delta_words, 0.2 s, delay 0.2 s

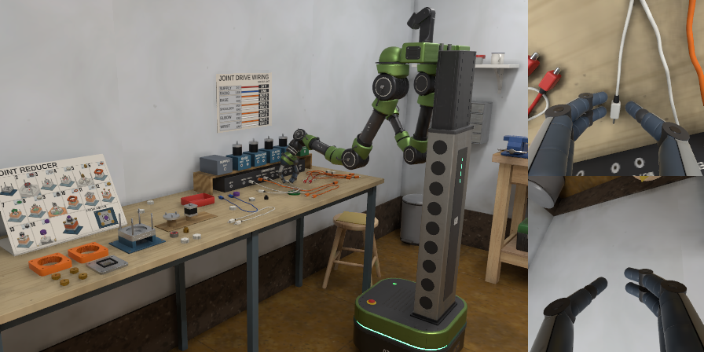R 697 350 2874, -27 59 76, -85 23 -48, 23, tips 0 -20 145, 12 20 146, -12 20 146. L 128 606 2411, -2 100 5, -93 0 -37, 25, tips 0 22 145, 12 -20 146, -12 -20 147. Base. Camera 1443, 0 24 97, 100 0 0

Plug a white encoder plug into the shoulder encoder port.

R right 0 open 1t500500500i500500500m500500500 L down 2 tipaway 0 close 9t500496500i500504500m500504500 B500500500
